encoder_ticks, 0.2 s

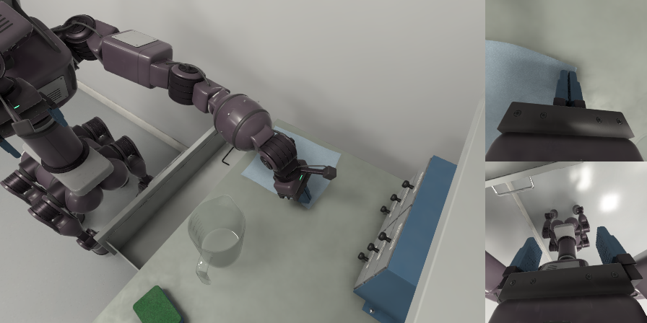R joints 119 55 -41 122 -65 115 -79, 523 -84 1136, 0 0 -100, 0 -100 0, 94. L joints 110 36 -54 28 56 -65 23, 1013 246 901, 49 10 -87, 11 -99 -6, 2. Torso joints 103. Camera 1100 -144 1565, -35 47 -81, 81 59 -1
3398,2677,1579,3441,1311,3358,1151,94,3295,2455,1434,2370,2689,1309,2311,2,103

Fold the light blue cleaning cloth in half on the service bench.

3402,2676,1579,3442,1313,3359,1155,94,3276,2506,1455,2454,2706,1288,2326,0,103
